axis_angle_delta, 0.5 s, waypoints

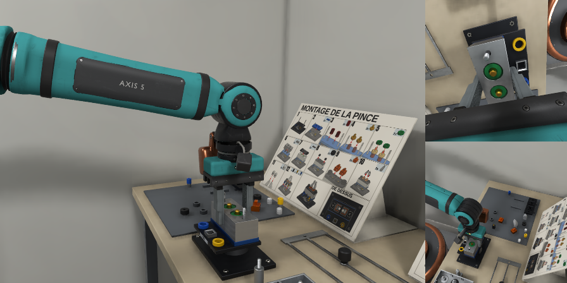R 602 -118 82, 0 0 -100, -98 18 0, 48. Camera 221 -653 364, 52 83 -19, 85 -53 -1

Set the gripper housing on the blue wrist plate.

position: 0.0 0.0 0.0; rotation: 0.75 0.66 0.06 0.1; gripper: 6.3
